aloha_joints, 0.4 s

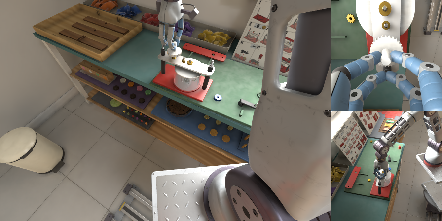R joints -13 25 99 -1 56 -133, 836 118 193, 0 -1 -100, -83 55 -1, 10, tips 18 -14 146, 18 13 146, -18 4 146, -18 -7 146. Torso joints 355. Head -5 56. Camera 301 184 534, 55 -5 -83, -9 -100 0
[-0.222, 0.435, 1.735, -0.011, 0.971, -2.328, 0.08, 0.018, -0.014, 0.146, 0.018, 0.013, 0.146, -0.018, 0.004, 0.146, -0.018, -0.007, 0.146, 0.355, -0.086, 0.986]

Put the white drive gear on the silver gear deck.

[-0.222, 0.452, 1.753, -0.011, 0.935, -2.327, 0.00, 0.018, -0.004, 0.142, 0.018, -0.002, 0.140, -0.018, -0.011, 0.139, -0.018, 0.008, 0.138, 0.355, -0.085, 0.986]
